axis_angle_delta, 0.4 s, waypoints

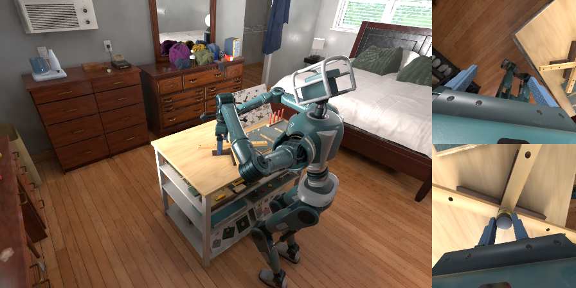R 517 -60 108, -1 -2 -100, -97 23 1, 33. L 309 381 387, 0 0 -100, 39 -92 0, 110. Base. Camera -181 1126 978, 48 -68 -55, -81 -59 3

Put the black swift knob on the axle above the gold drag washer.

right position: 0.1 0.2 -0.2; rotation: 0.28 -0.39 -0.88 1.1; gripper: 4.7
left position: 0.0 0.0 0.0
base: 0.0 0.0 0.0
